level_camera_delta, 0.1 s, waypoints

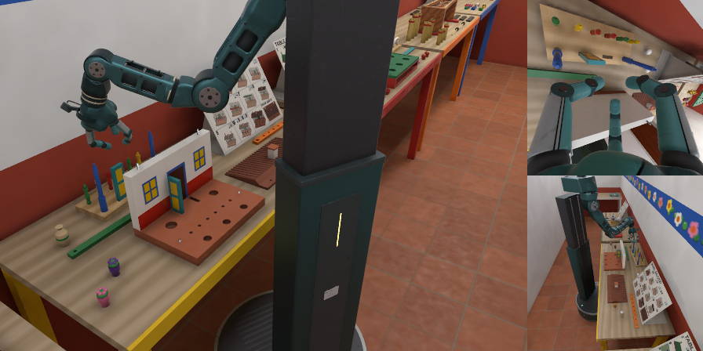R -411 546 1075, 10 87 48, 70 -41 59, 38, tips 0 -28 153, 24 14 153, -24 14 153. Base. Camera 774, 0 53 85, 100 0 0

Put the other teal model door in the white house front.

R473542511499513499499t500500500i500500500m500500500 B500500499
